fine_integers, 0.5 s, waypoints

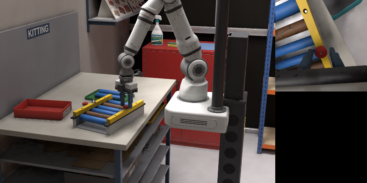R 360 181 102, 0 0 -100, -88 47 0, 43. Base. Camera -233 2004 780, 27 -91 -30, -96 -28 0
36027,18139,10164,-16126,26888,19,4251,0,0,0

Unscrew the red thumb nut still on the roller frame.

36066,18169,9891,-16028,26996,49,2051,11,-1,-2
